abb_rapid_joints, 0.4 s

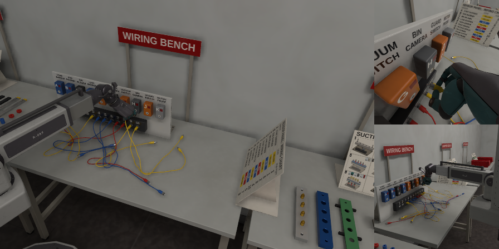R joints -2 92 109 -17 -63 83, 758 -2 153, 31 36 -88, 40 -89 -22, 0, tips 18 36 104, 19 59 104, 7 32 70, -8 28 64, -17 31 56. Torso joints 680. Base. Camera -146 -984 1047, 68 44 -58, 58 -81 6
MoveAbsJ [-2.0,91.7,108.9,-17.4,-62.9,82.7], vmax, fine, tool0;
g_MoveTo 0.0;
Set_thumb [17.8,35.7,103.6];
Set_index [18.7,59.1,104.0];
Set_middle [7.1,32.3,69.8];
Set_ring [-7.6,28.3,63.8];
Set_little [-16.9,30.7,56.2];
Set_torso [680.0];
Set_base [0.0,0.0,0.0];

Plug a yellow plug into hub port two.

MoveAbsJ [-17.0,90.3,86.9,-30.8,-71.1,107.3], vmax, fine, tool0;
g_MoveTo 0.1;
Set_thumb [18.6,44.1,98.8];
Set_index [20.7,48.9,98.1];
Set_middle [7.0,32.5,70.3];
Set_ring [-8.0,28.4,63.1];
Set_little [-16.2,30.8,56.6];
Set_base [0.1,-0.1,0.0];
